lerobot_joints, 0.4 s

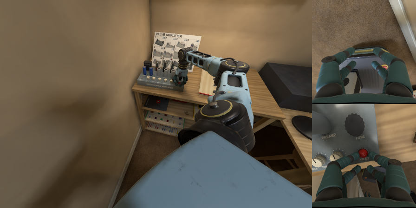R joints 49 82 -56 63 88 -81 143, 400 -634 894, 0 0 -100, -96 -29 0, 18, tips 18 -17 129, 19 17 130, -19 15 129, -19 -15 129. L joints -1 30 -87 42 -152 13 50, 51 316 418, -10 0 -99, 98 -17 -10, 40, tips 19 28 131, 19 -28 131, -19 -28 131, -19 27 131. Torso joints 703. Base. Head -47 50. Camera 103 -57 1399, 44 -47 -77, -73 -68 0
{"right_j1.pos": 48.6, "right_j2.pos": 81.9, "right_j3.pos": -56.1, "right_j4.pos": 63.4, "right_j5.pos": 88.2, "right_j6.pos": -81.0, "right_j7.pos": 143.1, "right_grip.pos": 16, "right_thumb_x.pos": 17.6, "right_thumb_y.pos": -16.8, "right_thumb_z.pos": 129.5, "right_index_x.pos": 18.6, "right_index_y.pos": 17.1, "right_index_z.pos": 129.8, "right_middle_x.pos": -18.6, "right_middle_y.pos": 14.5, "right_middle_z.pos": 129.2, "right_ring_x.pos": -18.6, "right_ring_y.pos": -14.8, "right_ring_z.pos": 129.2, "left_j1.pos": -0.8, "left_j2.pos": 30.1, "left_j3.pos": -87.1, "left_j4.pos": 41.7, "left_j5.pos": -151.6, "left_j6.pos": 13.4, "left_j7.pos": 49.8, "left_grip.pos": 36, "left_thumb_x.pos": 18.6, "left_thumb_y.pos": 28.1, "left_thumb_z.pos": 131.3, "left_index_x.pos": 18.6, "left_index_y.pos": -28.3, "left_index_z.pos": 131.3, "left_middle_x.pos": -18.6, "left_middle_y.pos": -27.6, "left_middle_z.pos": 131.4, "left_ring_x.pos": -18.6, "left_ring_y.pos": 27.5, "left_ring_z.pos": 131.4, "t1.pos": 702.8, "forward.pos": 0.0, "left.pos": 0.0, "turn_left.pos": 0.0, "pan.pos": -47.1, "tilt.pos": 50.1}

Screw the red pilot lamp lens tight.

{"right_j1.pos": 48.7, "right_j2.pos": 81.7, "right_j3.pos": -56.1, "right_j4.pos": 63.2, "right_j5.pos": 88.0, "right_j6.pos": -81.3, "right_j7.pos": 142.9, "right_grip.pos": 32, "right_thumb_x.pos": 19.1, "right_thumb_y.pos": -25.9, "right_thumb_z.pos": 131.2, "right_index_x.pos": 18.6, "right_index_y.pos": 25.4, "right_index_z.pos": 131.4, "right_middle_x.pos": -18.6, "right_middle_y.pos": 25.1, "right_middle_z.pos": 131.2, "right_ring_x.pos": -18.6, "right_ring_y.pos": -24.7, "right_ring_z.pos": 131.1, "left_j1.pos": -0.9, "left_j2.pos": 30.2, "left_j3.pos": -87.1, "left_j4.pos": 41.8, "left_j5.pos": -151.7, "left_j6.pos": 13.4, "left_j7.pos": 49.9, "left_grip.pos": 36, "left_thumb_x.pos": 18.6, "left_thumb_y.pos": 28.2, "left_thumb_z.pos": 131.3, "left_index_x.pos": 18.6, "left_index_y.pos": -27.9, "left_index_z.pos": 131.6, "left_middle_x.pos": -18.6, "left_middle_y.pos": -28.1, "left_middle_z.pos": 131.6, "left_ring_x.pos": -18.6, "left_ring_y.pos": 28.0, "left_ring_z.pos": 131.7, "t1.pos": 702.8, "forward.pos": 0.0, "left.pos": -0.1, "turn_left.pos": 0.0, "pan.pos": -47.1, "tilt.pos": 50.1}
